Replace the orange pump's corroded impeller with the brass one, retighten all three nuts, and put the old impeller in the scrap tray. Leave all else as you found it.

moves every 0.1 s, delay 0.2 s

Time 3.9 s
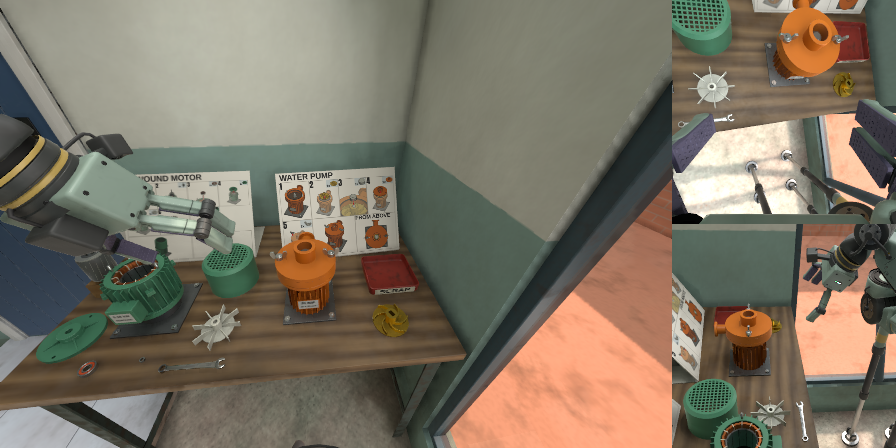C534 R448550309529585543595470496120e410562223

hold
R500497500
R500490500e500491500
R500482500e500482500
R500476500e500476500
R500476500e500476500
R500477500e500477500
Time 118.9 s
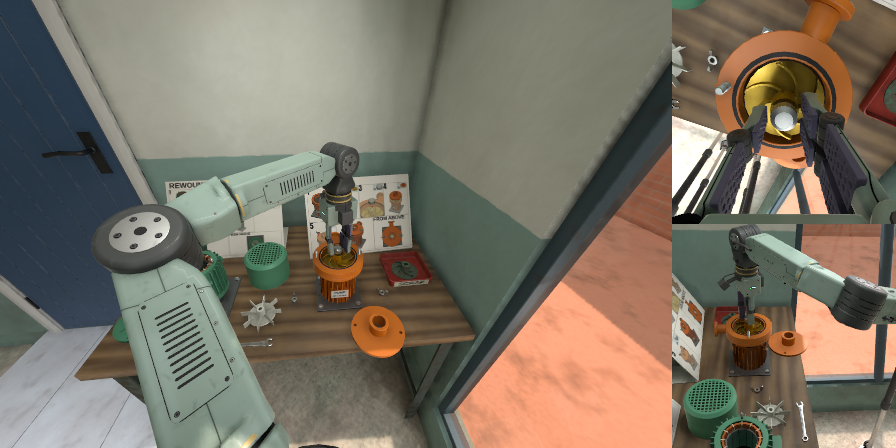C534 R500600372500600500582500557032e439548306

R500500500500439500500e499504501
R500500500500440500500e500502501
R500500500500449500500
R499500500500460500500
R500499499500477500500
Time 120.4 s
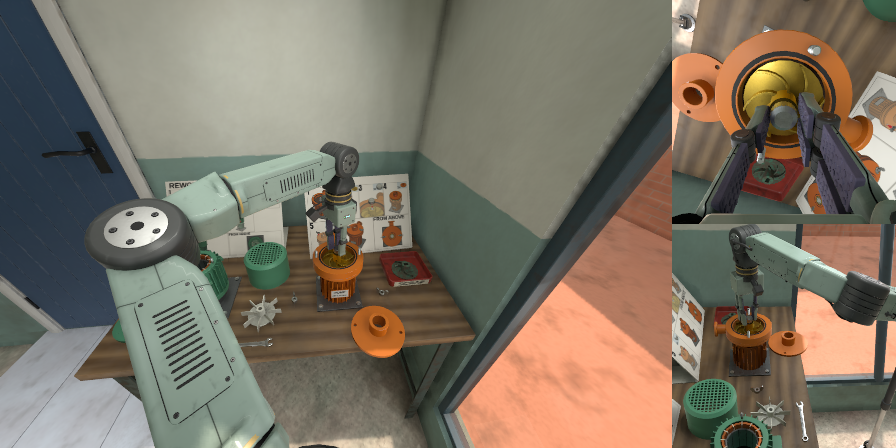C534 R500600372500600500450500587026e440545305

R500500501500544500500e497515506
R500500501500556500500
R500500501500560500500
R500500501501561500500
R500500501501560499500
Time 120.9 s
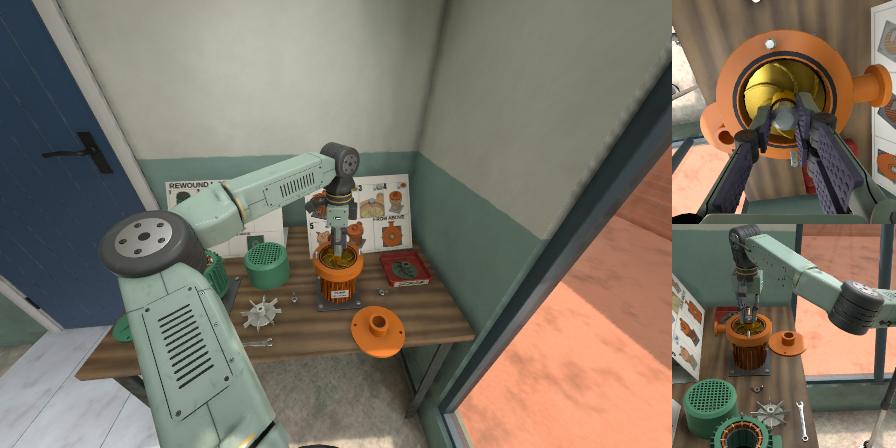C534 R500600372500600499520501598023e439551307

R500500501500561499500
R500500501500562499500
R501500501501562499500e499503500
R501500501501561499500
R501500501500561499500
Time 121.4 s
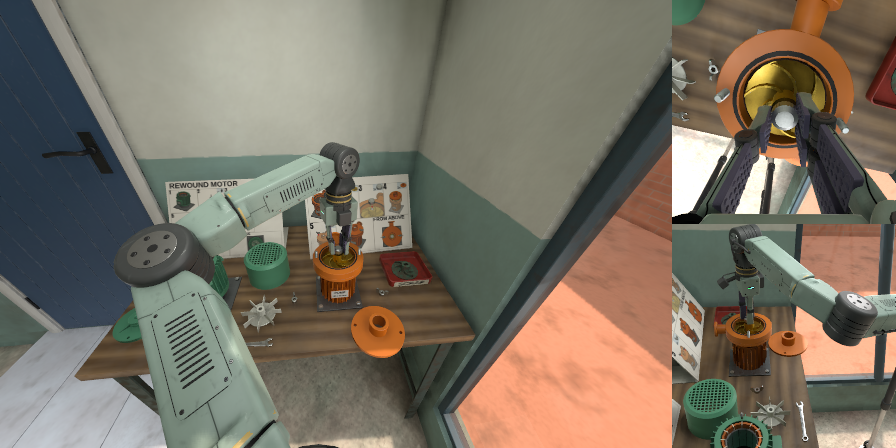C534 R500600372500600499593501536022e438558309

R501500501500561499500e500497499
R501500500500561499500
R501500500500562499500
R501500500499562499500e500500500
R501500500499562499500e500495498
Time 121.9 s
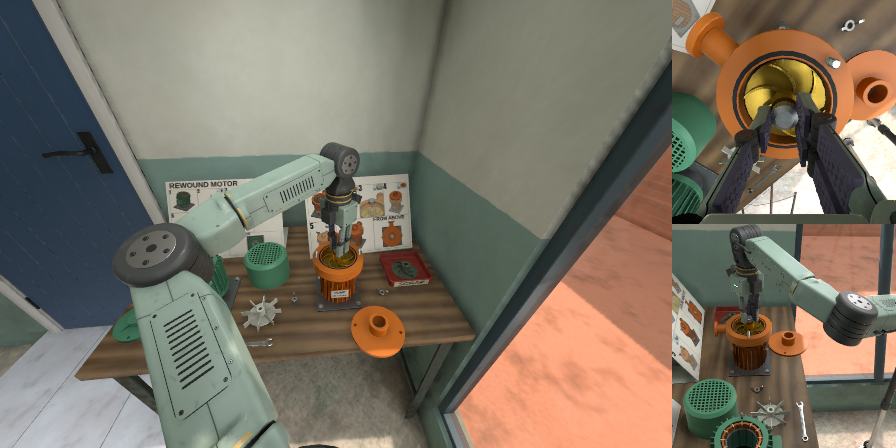C534 R500600372499600500566501425022e438557309

R501500500499561499500
R501500500499561500500e500501500
R501500500499562500500e501498500
R501500500499561500500
R500500500499561500500e501498500
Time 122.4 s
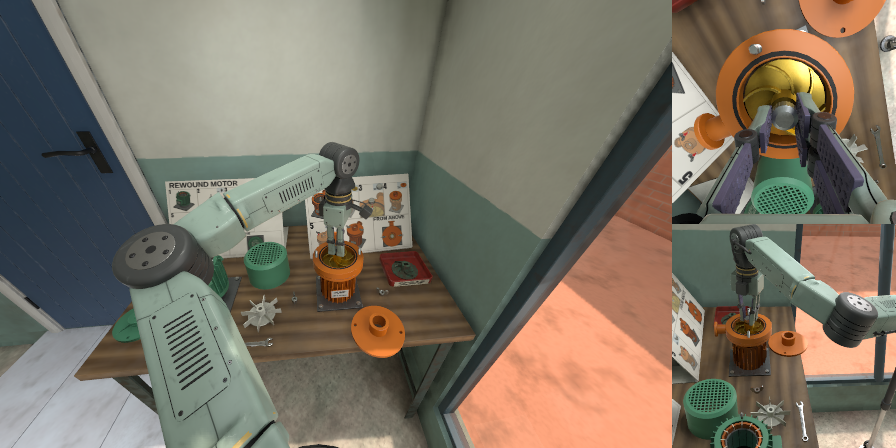C534 R500600372500600501460501409022e438558309

R500500500499561500500
R500500500500561501500
R500500500500563501500e501506503
R500500500500559501500e501494499
R500500500500551501500
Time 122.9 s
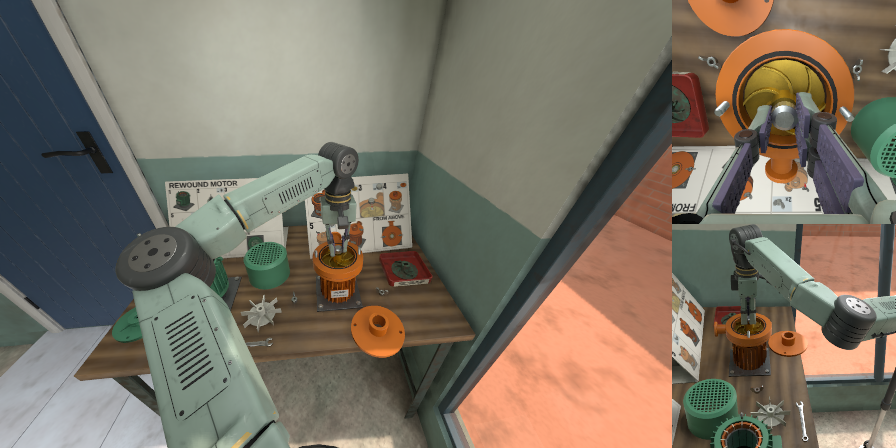C534 R500600372501600500400501496022e437559310

R500500500500539501500
R500500500500522501500
hold
hold
hold
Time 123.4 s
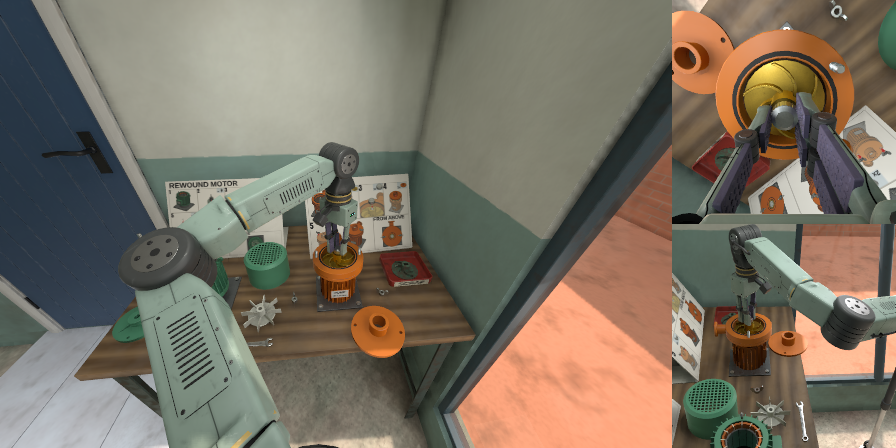C534 R500600372500600499421501561022e438560310

R500500500501500500514
R500500500501500500507
R500500500500500501500
hold
R500500500500492500503
R500500500500479500500
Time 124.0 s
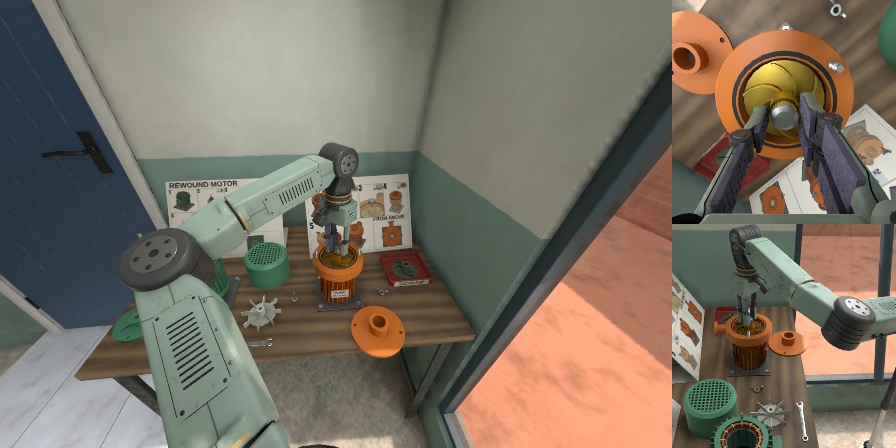C534 R500600372501600500421500561030e438560310

R500500500500463500500e500489496
R500500500500449500500
R500500500500441500500
R500499500500439500500
R500500500500440500500
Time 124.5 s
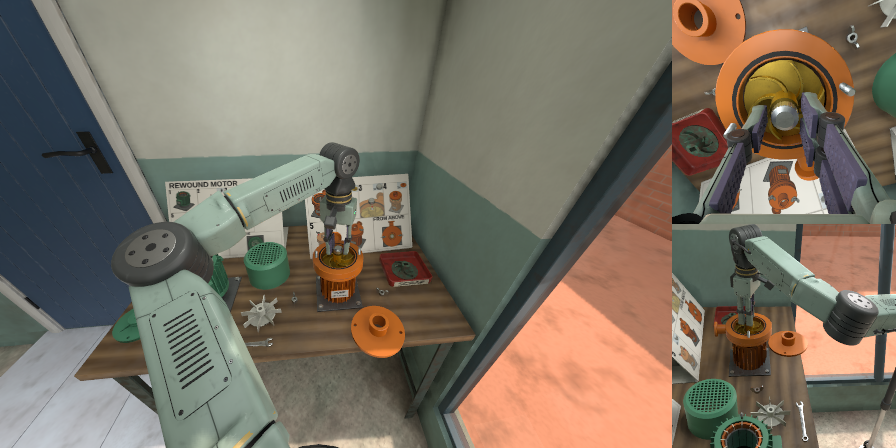C534 R500601372500600500401500517032e438556309

R500499500500438500500
R499500500500437500500
R499500500500439500500e500496498
R500500500500439500500
R501500500500438500500e499504501
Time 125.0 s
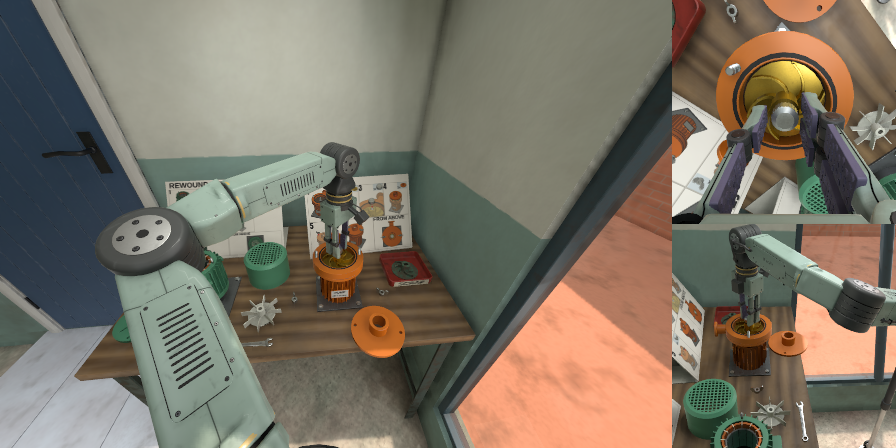C534 R500600372500600500442500418032e439549306

R500499500501438500500
R500500500500438500500e499503500
R499500500500440500500e500501501
R500501500500439500500e500501501
R500500500500438500500e500500500
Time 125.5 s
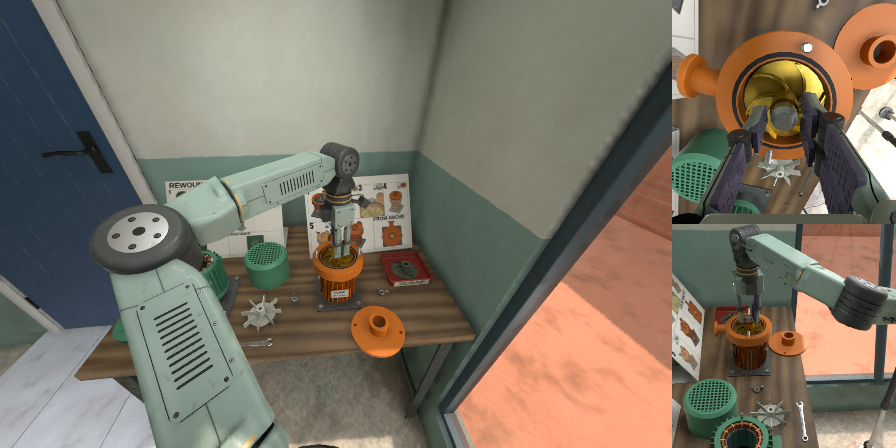C534 R500600372500600500549500413032e439548306

R500500500500438500500
R500500500500438500500e500500500
R500499500500439500500e500501501
R501500500500438500500e500502501
R500500500500438500500e501500501
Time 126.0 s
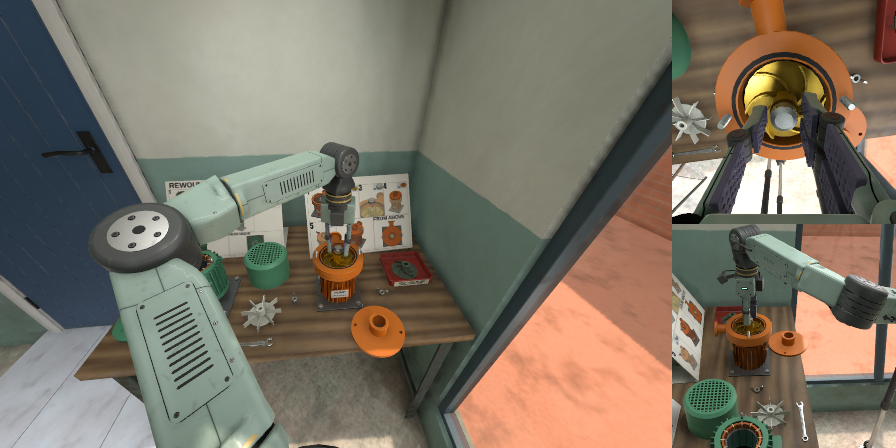C534 R500600372500600500600500505032e439548306

R500500500500438500500e501498500
R500500500500438500500e500501501
R500500500500438500500
R500501500500439500500e502492497
R500500500500444500500e501500501
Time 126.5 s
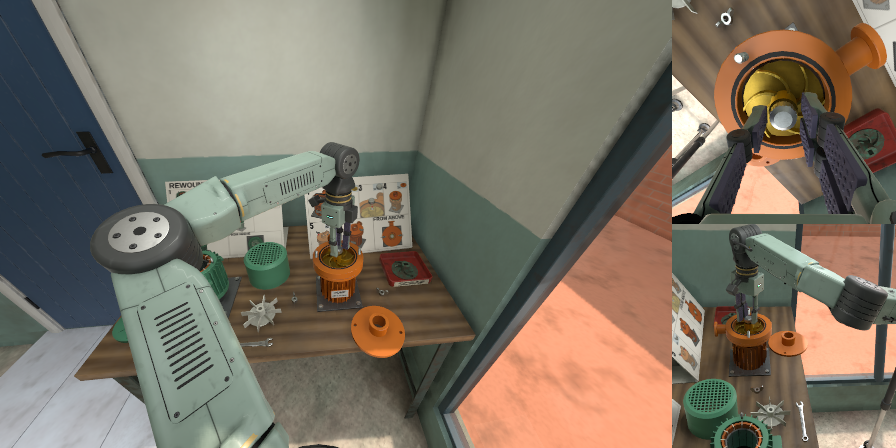C534 R500600372500600500539500592032e439548306

R500500500500454500500
R500500500500470500500
R500500500500486500500
R500500500500496500500
hold
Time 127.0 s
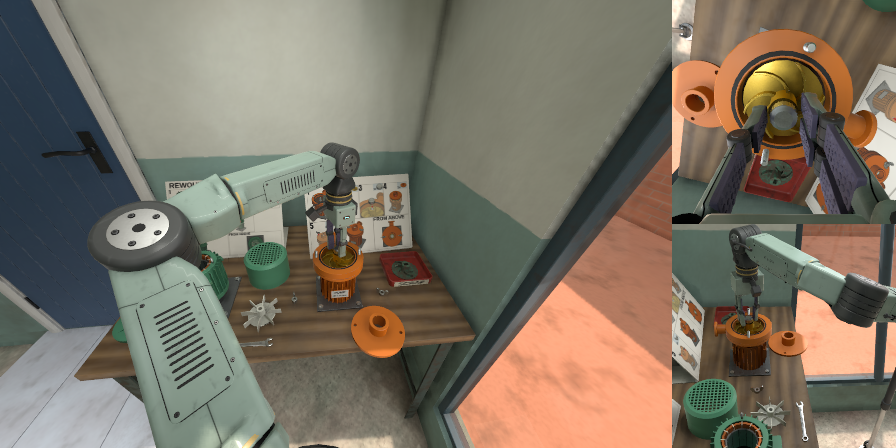C534 R500600372500600500453500588032e440546305

hold
R500499500500500500495
hold
R500500500
hold
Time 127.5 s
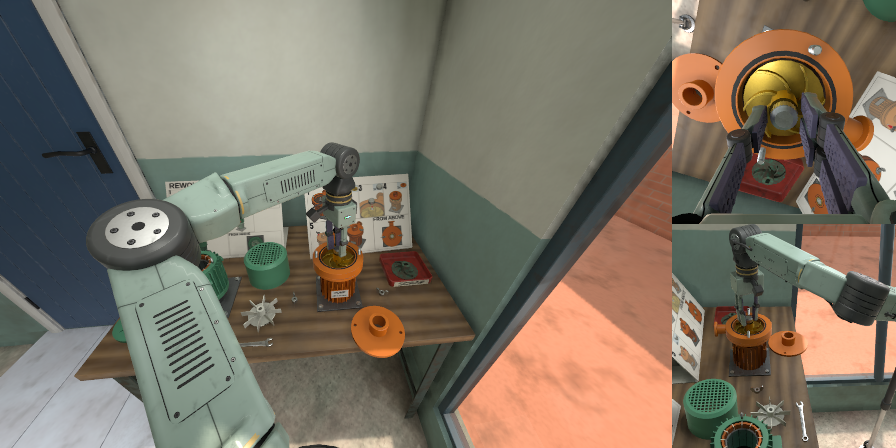C534 R500600372500600500449500586031e440546305

R500500500500508500473e498506502
R500500500500522500500
R500501500500538500500
R500501500500551500500
R500501500500559500500
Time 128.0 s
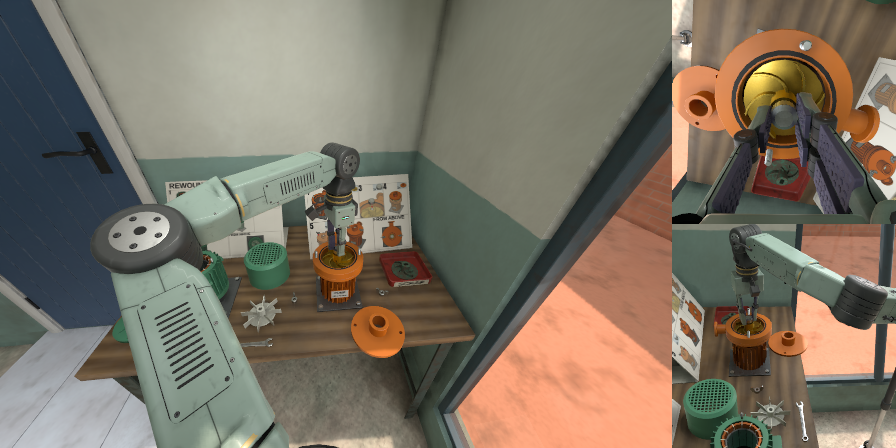C534 R500600372500600500469500595023e439548306

R500501500499560500500
R500501501499562500500
R500501501500562500500e499518506
R500501501500561500500
R500501501500561500500e500505502
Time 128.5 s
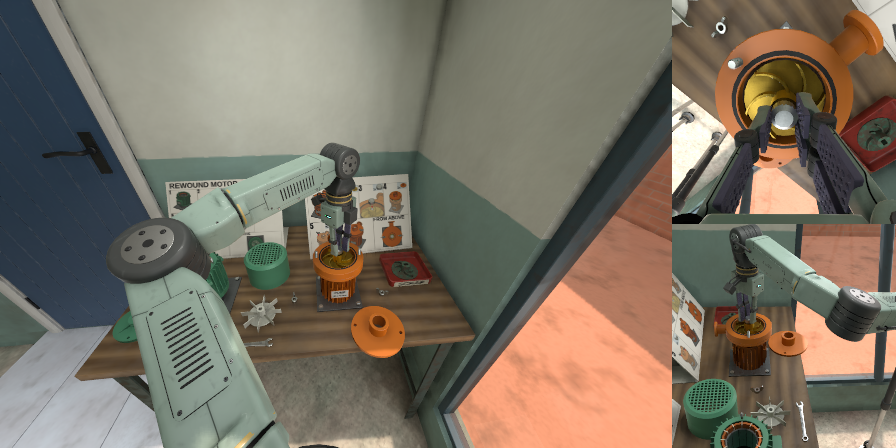C534 R500601372500600500568500573022e438555308

R500501501500562500500e500499500
R500501501500561500500
R501501501500562500500e501500501
R501501501500561500500e501495499
R501501501500562500500
